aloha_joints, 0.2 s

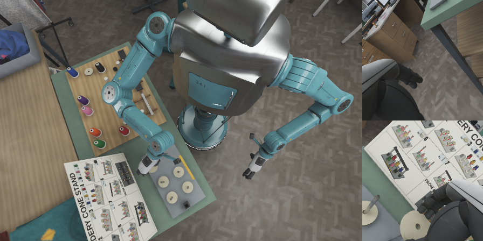R joints 65 24 -75 103 27 -101 94, 508 -114 128, 0 0 -100, 89 -45 0, 48, tips 15 16 124, 21 78 126, 4 79 125. L joints -31 52 -8 128 7 -48 48, 294 325 -14, 0 0 -100, -100 0 0, 96, tips 15 12 123, 21 -106 124, 4 -106 125. Torso joints 359. Base. Camera 477 44 928, -27 -15 -95, -41 91 -3
[-0.550, 0.907, -0.139, 2.226, 0.119, -0.835, 0.832, 1.00, 0.015, 0.012, 0.123, 0.021, -0.106, 0.124, 0.004, -0.106, 0.125, 1.139, 0.425, -1.313, 1.793, 0.469, -1.769, 1.633, 0.50, 0.015, 0.016, 0.124, 0.021, 0.078, 0.126, 0.004, 0.079, 0.125, 0.359, 0.000, 0.000, 0.000]

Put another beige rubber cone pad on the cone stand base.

[-0.550, 0.907, -0.139, 2.226, 0.119, -0.835, 0.832, 1.00, 0.015, 0.012, 0.123, 0.021, -0.106, 0.124, 0.004, -0.106, 0.125, 1.123, 0.431, -1.320, 1.791, 0.455, -1.754, 1.638, 0.35, 0.017, 0.028, 0.123, 0.021, 0.067, 0.124, 0.004, 0.076, 0.124, 0.359, 0.000, 0.000, 0.000]
